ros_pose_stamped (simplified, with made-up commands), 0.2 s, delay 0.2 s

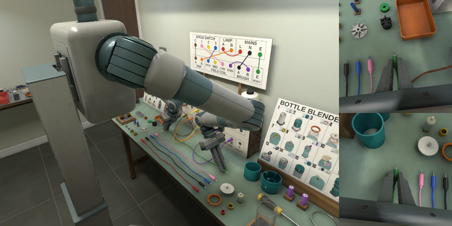R 494 -183 844, 1 -50 -86, -100 0 0, 12. L 497 308 852, 1 50 -87, 100 -1 0, 11. Camera -159 -741 1592, 49 74 -45, 81 -58 -7
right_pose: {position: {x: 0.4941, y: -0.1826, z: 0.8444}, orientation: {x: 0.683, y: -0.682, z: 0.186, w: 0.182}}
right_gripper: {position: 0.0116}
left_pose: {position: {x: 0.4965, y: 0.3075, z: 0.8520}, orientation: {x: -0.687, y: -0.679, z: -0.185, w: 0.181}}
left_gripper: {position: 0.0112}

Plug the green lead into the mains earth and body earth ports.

right_pose: {position: {x: 0.4918, y: -0.1781, z: 0.8961}, orientation: {x: 0.760, y: -0.606, z: 0.206, w: 0.108}}
right_gripper: {position: 0.0002}
left_pose: {position: {x: 0.4980, y: 0.2761, z: 0.9411}, orientation: {x: -0.759, y: -0.608, z: -0.203, w: 0.113}}
left_gripper: {position: 0.0003}
